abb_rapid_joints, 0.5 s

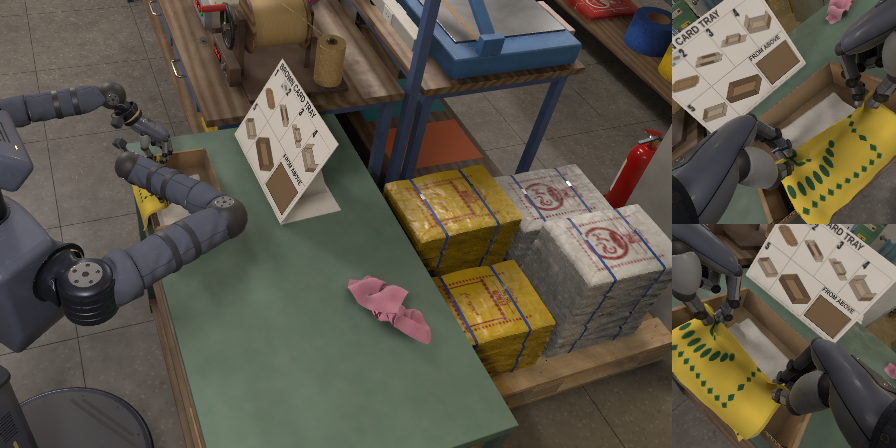R joints 89 17 -97 106 50 -89 116, 530 7 943, 5 15 -99, 93 -37 -1, 0, tips 15 35 125, 22 50 125, 2 49 125, -10 43 56, -22 41 51. L joints 77 37 -76 77 95 -60 -12, 623 124 943, -14 -10 -98, -65 76 2, 1, tips 15 -41 123, 25 -57 126, 8 -57 126, -11 -43 56, -22 -42 51. Torso joints 679. Base. Camera -447 -963 2270, 63 30 -72, 52 -85 11
T_ROB_R: MoveAbsJ [89.5,17.4,-97.5,106.0,50.2,-89.3,116.2], vmax, fine, tool0;
T_ROB_R: g_MoveTo 0.0;
T_ROB_R: Set_thumb [14.9,34.7,125.1];
T_ROB_R: Set_index [21.8,49.7,125.3];
T_ROB_R: Set_middle [1.7,49.3,125.3];
T_ROB_R: Set_ring [-9.9,43.1,55.8];
T_ROB_R: Set_little [-21.7,41.4,51.1];
T_ROB_L: MoveAbsJ [76.6,37.1,-75.8,77.0,95.3,-59.9,-12.3], vmax, fine, tool0;
T_ROB_L: g_MoveTo 1.2;
T_ROB_L: Set_thumb [14.7,-41.0,123.4];
T_ROB_L: Set_index [24.8,-57.2,126.0];
T_ROB_L: Set_middle [7.9,-57.3,125.5];
T_ROB_L: Set_ring [-10.5,-42.6,55.8];
T_ROB_L: Set_little [-22.1,-42.1,50.7];
Set_torso [679.1];
Set_base [0.0,0.0,0.0];

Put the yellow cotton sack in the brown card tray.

T_ROB_R: MoveAbsJ [88.1,18.7,-105.7,101.4,37.1,-85.7,115.1], vmax, fine, tool0;
T_ROB_R: Set_thumb [18.0,60.8,115.2];
T_ROB_R: Set_index [19.7,36.4,119.7];
T_ROB_R: Set_middle [4.6,38.7,119.4];
T_ROB_R: Set_ring [-10.0,43.4,55.6];
T_ROB_R: Set_little [-21.3,41.3,51.1];
T_ROB_L: MoveAbsJ [69.9,30.1,-71.8,67.0,95.2,-47.0,-23.5], vmax, fine, tool0;
T_ROB_L: g_MoveTo 0.0;
T_ROB_L: Set_thumb [17.0,-60.6,115.6];
T_ROB_L: Set_index [21.8,-44.6,121.1];
T_ROB_L: Set_middle [5.9,-45.2,119.4];
T_ROB_L: Set_ring [-10.7,-42.8,55.6];
T_ROB_L: Set_little [-21.7,-42.0,50.6];
Set_torso [680.6];
